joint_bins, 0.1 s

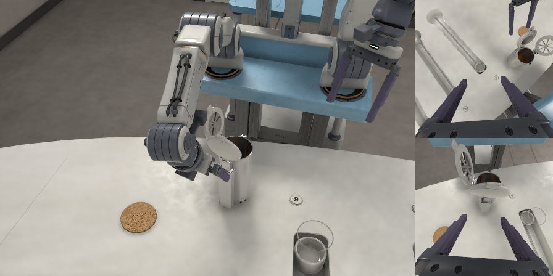R joints -8 51 54 10 105 19, 719 -85 230, -52 10 -85, 20 98 0, 80. L joints 11 -16 114 15 63 136, 601 189 393, 35 -17 -92, -47 -88 -2, 80. Torso joints 780. Camera 1284 120 937, -66 -24 -71, -31 95 -3

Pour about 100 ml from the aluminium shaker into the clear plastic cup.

128 131 130 130 128 129 255 128 128 128 128 128 128 255 128
